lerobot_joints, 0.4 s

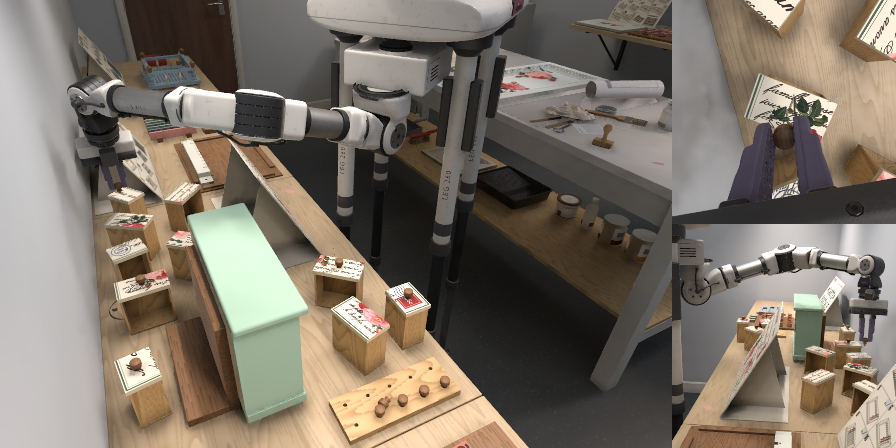R joints 12 111 98 72 60 80 43, 616 -498 208, -11 -17 -98, -82 57 0, 16. Torso joints 669. Base. Camera 1205 406 718, -73 -40 -55, -48 88 0
{"j1.pos": 12.3, "j2.pos": 110.6, "j3.pos": 98.3, "j4.pos": 72.3, "j5.pos": 60.2, "j6.pos": 79.9, "j7.pos": 42.9, "grip.pos": 15, "t1.pos": 669.1, "forward.pos": 0.0, "left.pos": 0.0, "turn_left.pos": 0.0}

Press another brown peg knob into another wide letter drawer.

{"j1.pos": 11.3, "j2.pos": 106.8, "j3.pos": 100.0, "j4.pos": 75.9, "j5.pos": 63.7, "j6.pos": 75.7, "j7.pos": 41.4, "grip.pos": 0, "t1.pos": 669.0, "forward.pos": 0.0, "left.pos": 0.0, "turn_left.pos": 0.0}
